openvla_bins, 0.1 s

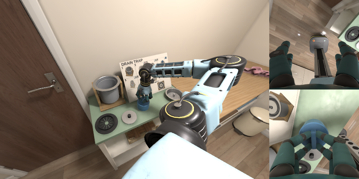R 61 67 652, 0 75 67, 74 45 -50, 6, tips 18 -12 129, 19 10 129, -19 11 129, -19 -11 130. L -403 142 195, 0 75 66, 57 -55 62, 112, tips 19 66 131, 19 -66 131, -19 -66 131, -19 66 131. Base. Head -56 41. Camera 568, 0 -75 -66

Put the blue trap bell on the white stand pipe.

128 120 120 128 128 128 0 128 128 128 128 128 128 128 128 128 128 128 128 128 128 128 128 128 128 255 128 128 128 128 128 128 128 128 128 128 128 128 128 128 128 128 128
